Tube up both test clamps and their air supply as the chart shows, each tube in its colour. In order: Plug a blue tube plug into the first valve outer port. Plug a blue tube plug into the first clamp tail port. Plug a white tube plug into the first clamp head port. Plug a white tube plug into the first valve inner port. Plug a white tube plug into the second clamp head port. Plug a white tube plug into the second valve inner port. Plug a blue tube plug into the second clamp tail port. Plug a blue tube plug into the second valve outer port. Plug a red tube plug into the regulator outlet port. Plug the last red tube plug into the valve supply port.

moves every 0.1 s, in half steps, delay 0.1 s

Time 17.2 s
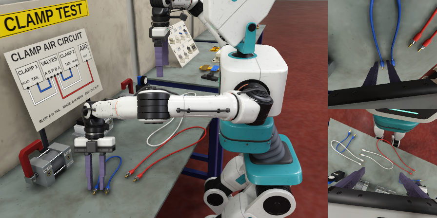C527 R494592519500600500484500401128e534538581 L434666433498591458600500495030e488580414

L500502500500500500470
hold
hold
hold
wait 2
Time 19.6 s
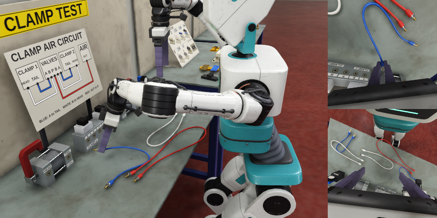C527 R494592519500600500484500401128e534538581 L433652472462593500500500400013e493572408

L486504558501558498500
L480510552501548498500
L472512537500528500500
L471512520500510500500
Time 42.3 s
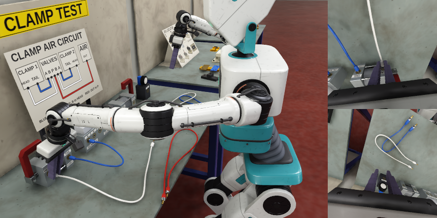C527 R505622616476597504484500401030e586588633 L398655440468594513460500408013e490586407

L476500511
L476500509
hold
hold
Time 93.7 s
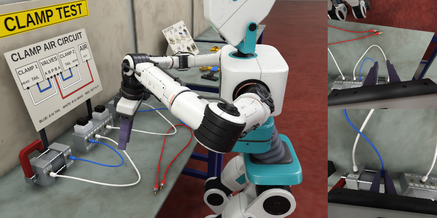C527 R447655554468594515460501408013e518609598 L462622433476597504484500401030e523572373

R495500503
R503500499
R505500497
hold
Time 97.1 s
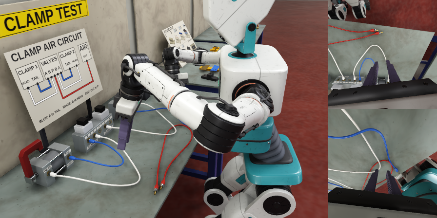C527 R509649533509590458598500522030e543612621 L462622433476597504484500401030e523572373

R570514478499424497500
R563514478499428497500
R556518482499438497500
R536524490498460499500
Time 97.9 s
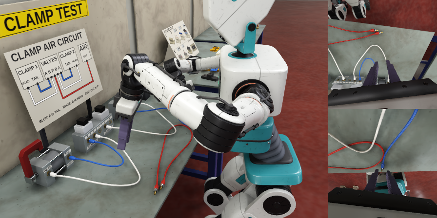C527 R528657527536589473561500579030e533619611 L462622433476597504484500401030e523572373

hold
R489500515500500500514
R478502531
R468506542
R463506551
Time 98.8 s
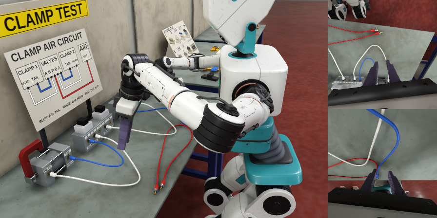C527 R517659542536589472561500579044e539617617 L462622433476597504484500401030e523572373

R489532515
R497526503
R497514491
R496504480
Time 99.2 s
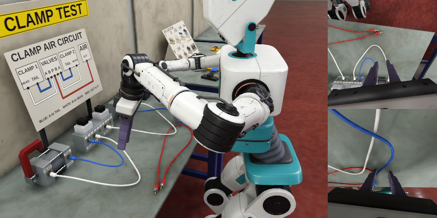C527 R514665546536589472561500579044e541618617 L462622433476597504484500401030e523572373

R495500469
R497500461
R508500461
R519500464
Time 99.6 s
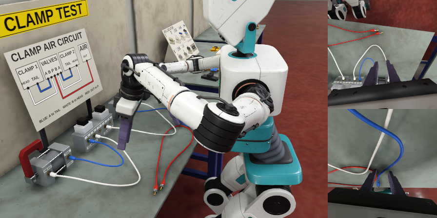C527 R513666540536589473561500579044e537620614 L462622433476597504484500401030e523572373

R528500469
R532500472
R533500475
R535500475
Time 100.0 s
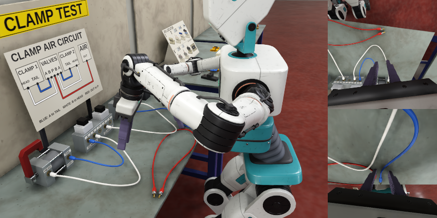C527 R518666533536589473561500579044e535621612 L462622433476597504484500401030e523572373

R534502479
R529502482500500500500
R523502486
R518502491
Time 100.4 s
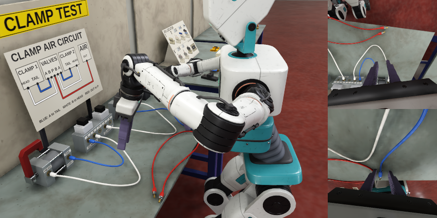C527 R525666529535590473561500579044e535623611 L462622433476597504484500401030e523572373

R510502495
hold
hold
hold
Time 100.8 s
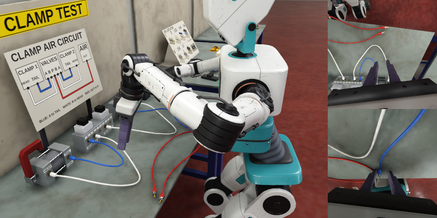C527 R527666527535590473561500579044e536623611 L462622433476597504484500401030e523572373

R494500498
R489500495
R487502494
R489502495
hold
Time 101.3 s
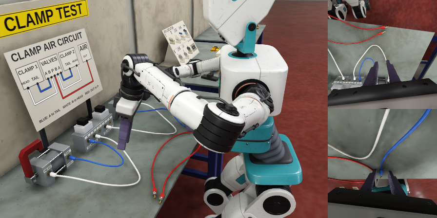C527 R526666526536589473561500580043e534623610 L462622433476597504484500401030e523572373

R494502498
hold
hold
hold
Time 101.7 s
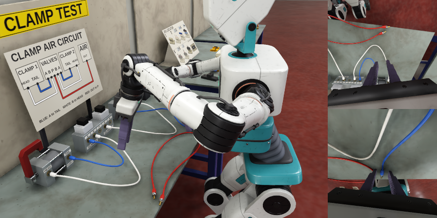C527 R525666526536589473561500580044e534623610 L462622433476597504484500401030e523572373

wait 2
R498502499500502500460
R498502499500502500460
R498502499500500500460
hold
R499502502502500501470
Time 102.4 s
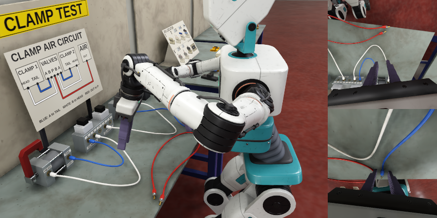C527 R525666526536589472561500579030e534624609 L462622433476597504484500401030e523572373

hold
hold
hold
hold
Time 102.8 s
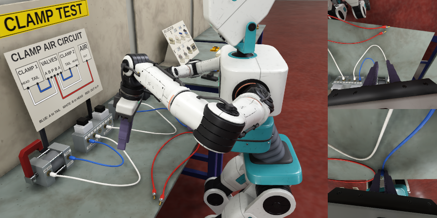C527 R525666526536589473561500579013e534623609 L462622433476597504484500401030e523572373

hold
R500474500
R496448499500506500500
R476444497500528500500
R453456496502552501500
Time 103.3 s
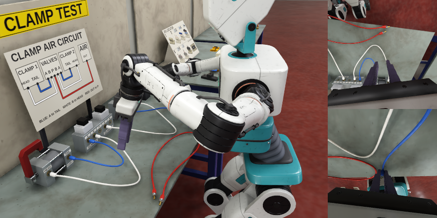C527 R525660526535590472562500578013e532621609 L462622433476597504484500401030e523572373

R439472496501566503500e514474523
R434484496501572503500
R436492497502572501500
R436494497502572501500
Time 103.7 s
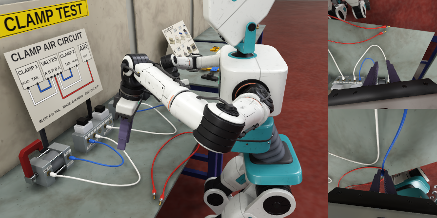C527 R513654525518590461591500542013e534616614 L462622433476597504484500401030e523572373

R435496494504572501500
R434496496504572501500
R436498497504572501500
R436498497502572501500
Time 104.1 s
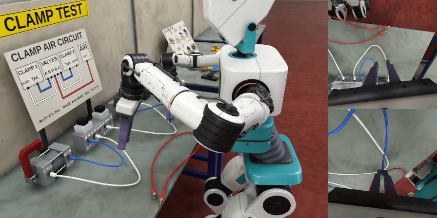C527 R498653524496591460599499489013e535615614 L462622433476597504484500401030e523572373

R436498497502572501500
R436498497503574499500
R436500497503574499500
R436498497503572499500
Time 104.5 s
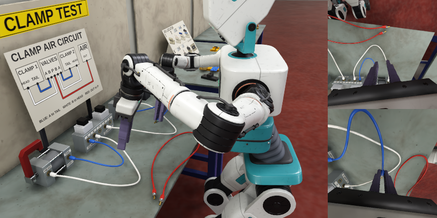C527 R484652523476592469579500439013e529614609 L462622433476597504484500401030e523572373

R436498497503572499500
R435500499501572498500
R435500499501572498500
R435500499501572498500
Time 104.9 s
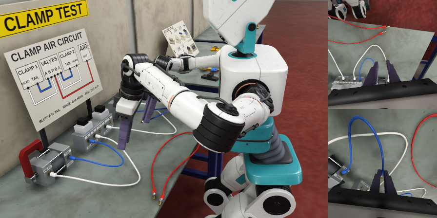C527 R470652522466593487536500407013e519613598 L462622433476597504484500401030e523572373

R434500498501572498500
R433502500501570498500e465484431
R434504503500562500500e471482437
R437506506500550500500
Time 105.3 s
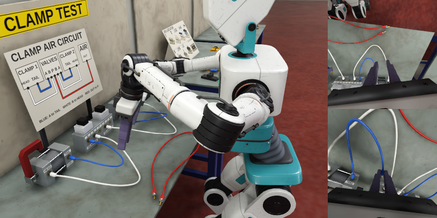C527 R456652522466594507483501402013e510611582 L462622433476597504484500401030e523572373

R446510511498530499500
R460512515
R478508510
hold
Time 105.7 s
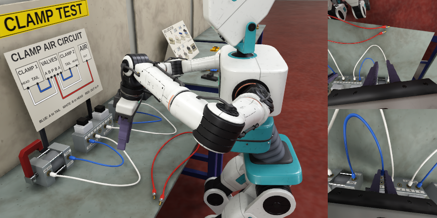C527 R444654524470594514459500409013e507609574 L462622433476597504484500401030e523572373

R500500500
hold
hold
R489502501
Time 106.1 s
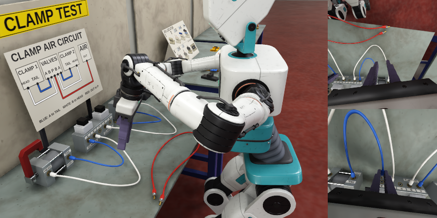C527 R443655525469594514459500409013e507609574 L462622433476597504484500401030e523572373

R480504502
R479502502
R484500503
R488500505
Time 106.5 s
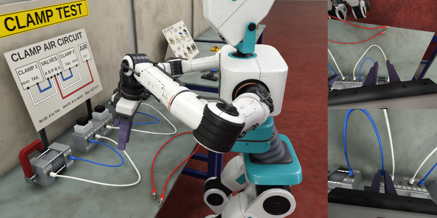C527 R440655525470594514459500409013e507609572 L462622433476597504484500401030e523572373

R488500505
R488500505
R488500505
R485500508
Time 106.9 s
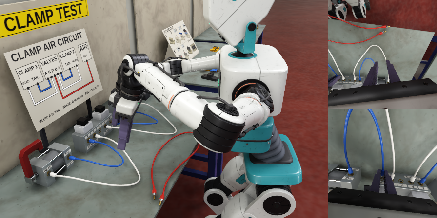C527 R437655526470594514459500409013e507608572 L462622433476597504484500401030e523572373

R481500509501500503500
R478500510
R476500511
R477500512
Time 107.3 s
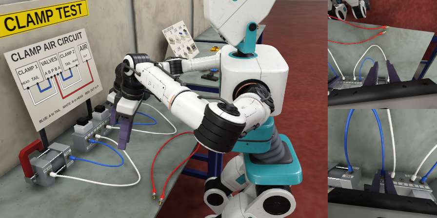C527 R435655527470595514460501409013e506607570 L462622433476597504484500401030e523572373

hold
hold
R495500503
R504500499
R507500498
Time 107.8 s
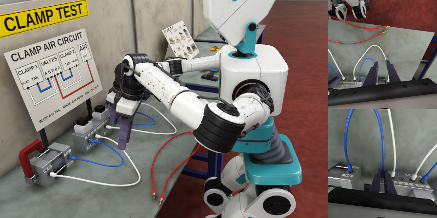C527 R435655527469594514459500409013e506608571 L461622433476597504484500401030e523572373

hold
hold
R503500499499500497517
R502500501
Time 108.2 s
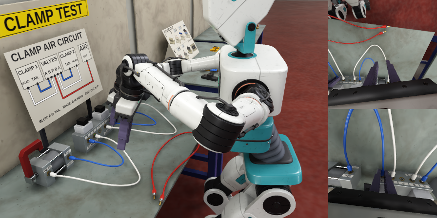C527 R435655527468594514460500408013e506608572 L461622433476597504484500401030e523572373

hold
hold
hold
hold
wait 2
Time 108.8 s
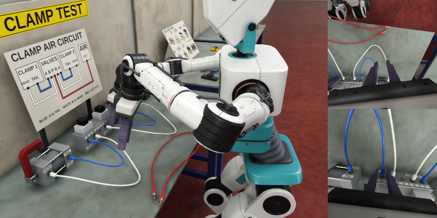C527 R435655527469594514460500409030e507608571 L462622433476597504484500401030e523572373

R503472497
R511446497
R530430518500498500500e503470530
R549432545501496498500e514468563
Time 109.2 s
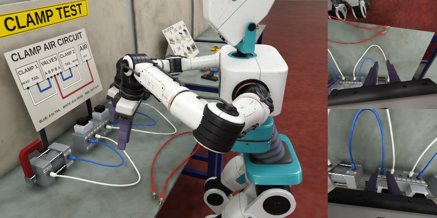C527 R437648527469594513460500408030e506605571 L462622433476597504484500401030e523572373

R558442568499492496500e527458590
R566458579499490496500e540442607
R570468586498492493500e553448606 Le500502500
R571472589498492493500e562460599
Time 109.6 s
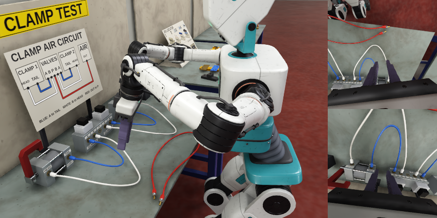C527 R452635544469595511466500406030e514594595 L462622433476597504484500401030e523572373

R571474589498490493500e570470593
R573476590498490493500e571482581
R571476589500490494500e576492574
R571476589500490494500
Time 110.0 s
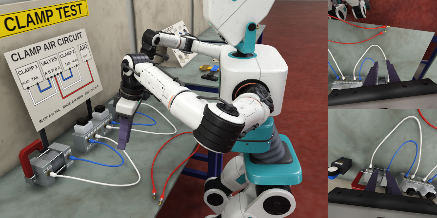C527 R465630561471595508472499404030e526590610 L462622433476597504484500401030e523572373

R570476591500490494500
R571476589500492494500
R564480583500492494500
R557482572500492494500
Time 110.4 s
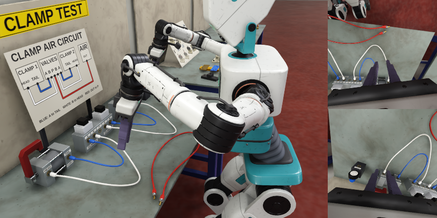C527 R480625580474596506479500402030e544590624 L462622433476597504484500401030e523572373

R544486555499494496500
R531490537
R515496519501498498500
hold
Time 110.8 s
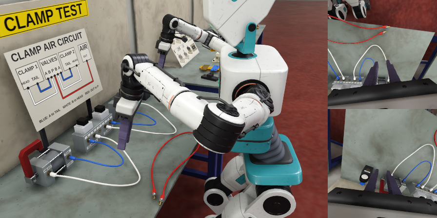C527 R488622591475597504484500401030e558590630 L462622433476597504484500401030e523572373

R499500502501500498500
R500500500
B500500501
B498500509
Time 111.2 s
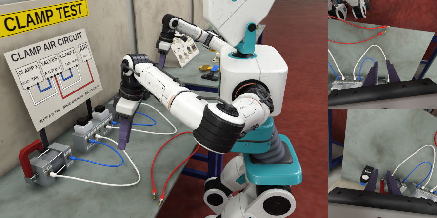C527 R488622591476597504484500401030e558590629 L462622433476597504484500401030e523572373

B496500524
R499498497 B493500540
L501500496 B490500554
R499500497 B488499563
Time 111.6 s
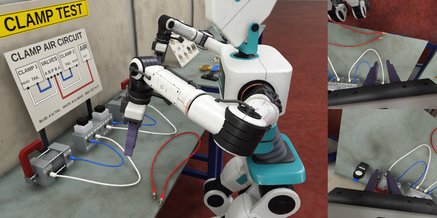C527 R482622582476597502492500400030e550590627 L469622423476597502493500400030e533572369

L503500499 B488499567
B488499566
B489499561
B491500551
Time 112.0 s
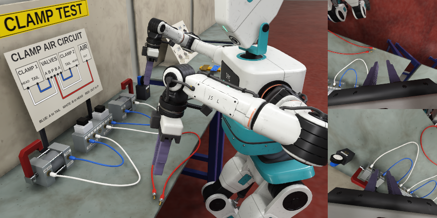C527 R471622557476597497515500401030e525590615 L494622399476597497515500401030e571573360

B493500538
R499500502 B496500521
L497500501
R501500504 L497500503
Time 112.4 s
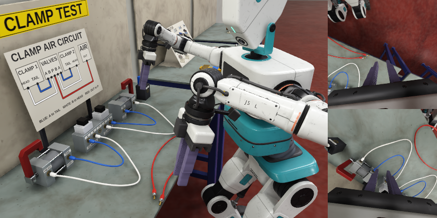C527 R469622548476597495522500402030e518590610 L504622392476597495522500402030e584573359

hold
hold
R501500498
hold
hold
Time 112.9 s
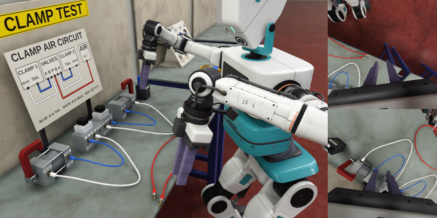C527 R469622549476597495522500402030e519590610 L503622392476597495522500402030e583572359

hold
R503506471499490502500
R506514441499480502500
R511522411499472502500
R513526391499464504500
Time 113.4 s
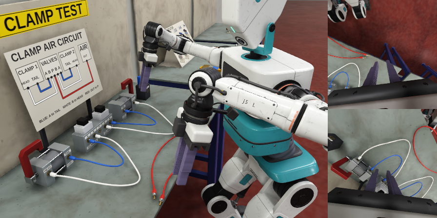C527 R469623542476597493529500404030e516590608 L503622393476597495522500402030e583572359

R514528381497460503500
R515528379497462503500e450506438
R516530381497462503500
R514528381497460503500
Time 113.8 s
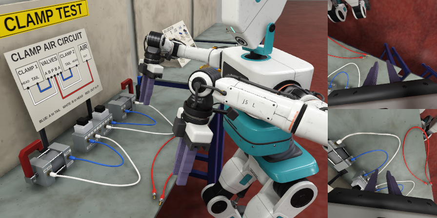C527 R473629517477596485554500416030e505592595 L503622392476597495522500402030e583572359

R514528381495460503500
R514528381494460505500
R514528381494460505500
R514528381495462503500e474512415
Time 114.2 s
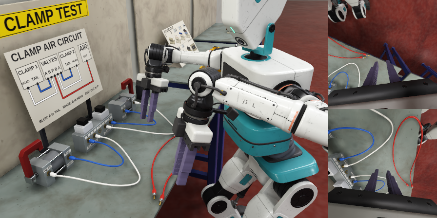C527 R476636491480595477577500436030e496595578 L503622392476597495522500402030e583572359

R514528381495462503500e480508416
R514528381495460503500
R511530382495460503500
R511530382493462502500
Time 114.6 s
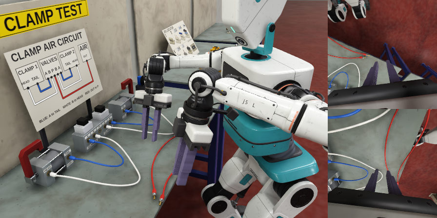C527 R480642465487594469592500461030e491598558 L503622392476597495522500402030e583572359

R513530383493462502500
R513530385493462502500
R510532392495466503500
R509532409496470501500
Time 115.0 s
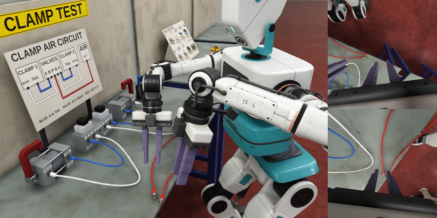C527 R483649440497593464599499490030e492602537 L503622392476597495522500402030e583572359

R505534443496482501500
R499532475497492501500
R495520494
hold
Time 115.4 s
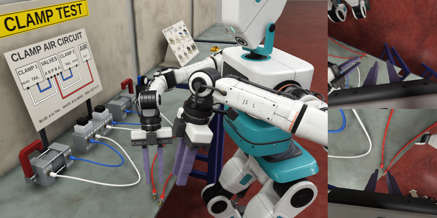C527 R485656426502593462600500505030e496605525 L503622392476597495522500402030e583572359

hold
R500500500
R500502500500500500495
R496510499
R494522500500502500500e500504500
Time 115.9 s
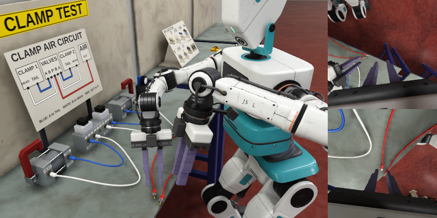C527 R485657426502592462600500505030e496606525 L503622392476597495522500402030e583572359

R494534500e501512503
R496540501e502516501
R498534499
R500520500
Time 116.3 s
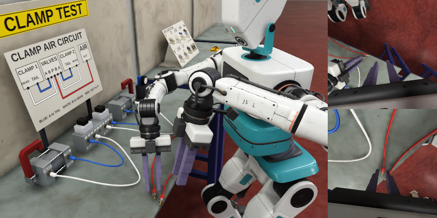C527 R483663426502592462600500505025e496608525 L503622392476597495522500402030e583572359

R500508500
hold
R500502500
hold
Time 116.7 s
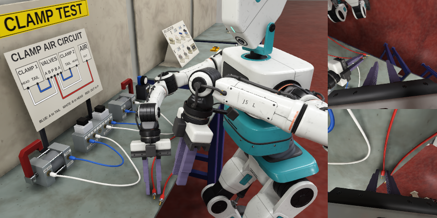C527 R483666426502592462600500505025e497609525 L503622392476597495522500402030e583572359

R500502500500500500475
hold
hold
hold
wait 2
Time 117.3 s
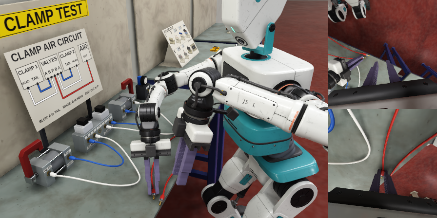C527 R483666426502592462600500505013e497609525 L503622392476597495522500402030e583572359

hold
hold
R500474500
R501446503
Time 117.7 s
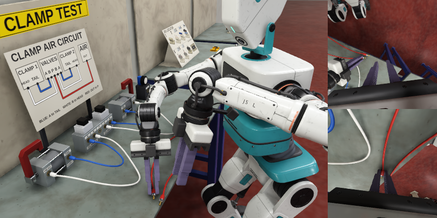C527 R483666426502592462600500505013e497609525 L503622392476597495522500402030e583572359

R498420518
R498414539
R496432572
R496460599503502499500e480488590
